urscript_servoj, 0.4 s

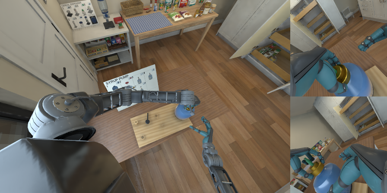R joints 51 40 -94 80 -115 -20 -102, 569 -52 983, 6 96 -27, 100 -6 0, 96, tips 15 -12 123, 21 106 124, 4 106 125, -13 107 122. L joints 35 18 -46 89 18 -71 31, 599 64 1005, -1 1 -100, -97 24 1, 52, tips 16 -12 124, 24 -79 125, 6 -80 125, -10 -40 64. Torso joints 605. Base. Camera 196 51 1668, 25 36 -90, 82 -58 0
servoj([0.8863, 0.7059, -1.6493, 1.3953, -2.0118, -0.3562, -1.7789]) # right
rq_move(0) # right
set_thumb([0.015, -0.012, 0.123]) # right
set_index([0.021, 0.106, 0.124]) # right
set_middle([0.004, 0.106, 0.125]) # right
set_ring([-0.013, 0.107, 0.122]) # right
servoj([0.6122, 0.3181, -0.7993, 1.5585, 0.3183, -1.2327, 0.5423]) # left
rq_move(116) # left
set_thumb([0.016, -0.012, 0.124]) # left
set_index([0.024, -0.079, 0.125]) # left
set_middle([0.006, -0.080, 0.125]) # left
set_ring([-0.010, -0.040, 0.064]) # left
set_torso([0.605])
set_base([0.000, 0.000, 0.0000])

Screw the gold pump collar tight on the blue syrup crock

servoj([0.8872, 0.7055, -1.6502, 1.3944, -2.0126, -0.3567, -1.7775]) # right
servoj([0.7590, 0.3941, -0.8400, 1.3493, 1.0574, -1.0955, -0.4691]) # left
rq_move(158) # left
set_thumb([0.015, -0.028, 0.123]) # left
set_index([0.023, -0.071, 0.125]) # left
set_middle([0.006, -0.072, 0.124]) # left
set_ring([-0.010, -0.040, 0.061]) # left
